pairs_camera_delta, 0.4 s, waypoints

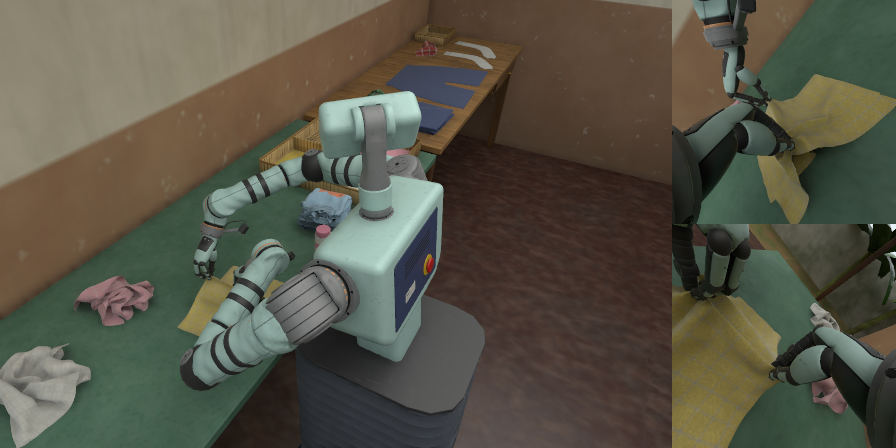R -356 142 1355, -2 80 60, -48 52 -71, 0, tips 14 33 106, 18 43 106, 4 43 106. L -235 182 1302, -2 79 61, 86 33 -40, 0, tips 13 -41 104, 13 -50 104, 1 -44 105. Base. Camera 1016, 2 -80 -60

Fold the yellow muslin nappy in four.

R: position x=-1 y=-5 z=-3 thumb thumb_x=+3 thumb_y=+33 thumb_z=-17 index index_x=-3 index_y=-22 index_z=-11 middle middle_x=+0 middle_y=-12 middle_z=-7 | L: position x=+1 y=-4 z=-4 rotation rx=-0.1 ry=+0.0 rz=-0.1 thumb thumb_x=+4 thumb_y=-26 thumb_z=-15 index index_x=+3 index_y=+17 index_z=-7 middle middle_x=+2 middle_y=+9 middle_z=-5 | base forward=+0 left=+0 turn_left=+0.0
